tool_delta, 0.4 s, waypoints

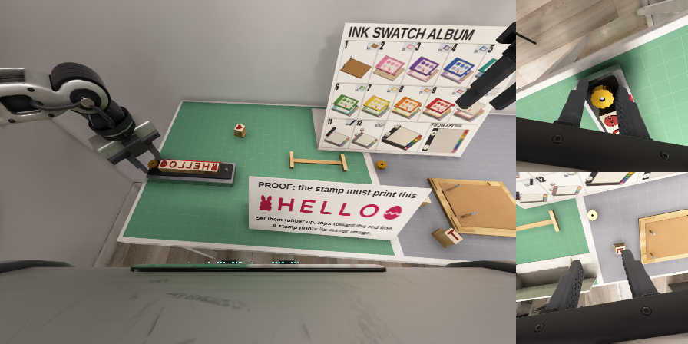R 373 180 246, 0 100 0, 100 0 -3, 47. L -283 377 255, 0 100 -1, 66 0 75, 34. Base. Head 0 59. Camera 421, 0 86 52, 100 0 0

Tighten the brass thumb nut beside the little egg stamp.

R500500500 L499499500500500449500 B500500500
